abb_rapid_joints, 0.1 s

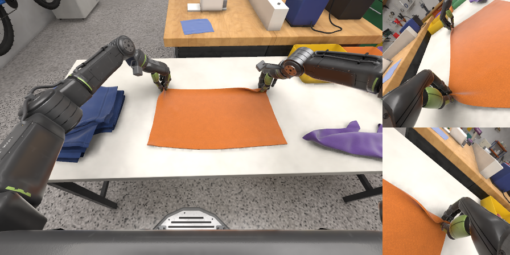R joints 97 45 -119 75 75 -38 44, 637 -311 26, 0 0 -100, 100 -1 0, 2, tips 17 40 123, 21 58 126, 4 56 125, -13 52 121, -28 54 109. L joints 72 21 -65 46 94 -64 -51, 645 119 26, 1 -3 -100, -41 91 -3, 0, tips 18 -37 126, 22 -53 126, 5 -50 125, -13 -47 122, -28 -49 109. Torso joints 350. Base. Head 0 55. Camera 96 -1 508, 57 0 -82, 0 -100 0
T_ROB_R: MoveAbsJ [96.9,44.8,-118.8,75.2,74.5,-37.8,44.3], vmax, fine, tool0;
T_ROB_R: g_MoveTo 1.8;
T_ROB_R: Set_thumb [16.9,40.4,123.1];
T_ROB_R: Set_index [20.8,58.2,125.5];
T_ROB_R: Set_middle [4.3,56.3,124.8];
T_ROB_R: Set_ring [-12.7,52.2,121.2];
T_ROB_R: Set_little [-27.5,54.1,108.8];
T_ROB_L: MoveAbsJ [72.0,20.9,-64.9,46.1,94.3,-64.3,-51.0], vmax, fine, tool0;
T_ROB_L: g_MoveTo 0.0;
T_ROB_L: Set_thumb [18.1,-36.9,126.1];
T_ROB_L: Set_index [21.7,-53.0,126.4];
T_ROB_L: Set_middle [4.6,-49.9,125.2];
T_ROB_L: Set_ring [-12.7,-47.0,121.5];
T_ROB_L: Set_little [-27.6,-48.9,109.4];
Set_torso [350.3];
Set_base [0.0,0.0,0.0];
Set_head [-0.1,55.1];

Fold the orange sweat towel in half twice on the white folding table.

T_ROB_R: MoveAbsJ [97.3,44.0,-119.3,73.9,76.1,-37.5,43.1], vmax, fine, tool0;
T_ROB_R: g_MoveTo 0.0;
T_ROB_R: Set_thumb [15.9,42.4,121.6];
T_ROB_R: Set_index [20.8,55.2,124.0];
T_ROB_R: Set_middle [4.3,58.3,124.3];
T_ROB_R: Set_ring [-12.7,57.6,122.2];
T_ROB_R: Set_little [-28.0,59.1,109.8];
T_ROB_L: MoveAbsJ [72.8,22.4,-67.5,47.2,97.3,-63.2,-51.3], vmax, fine, tool0;
T_ROB_L: Set_thumb [15.6,-45.8,122.1];
T_ROB_L: Set_index [20.7,-51.0,124.4];
T_ROB_L: Set_middle [4.1,-53.9,124.7];
T_ROB_L: Set_ring [-12.7,-54.0,122.0];
T_ROB_L: Set_little [-28.1,-55.4,109.4];
Set_torso [347.7];
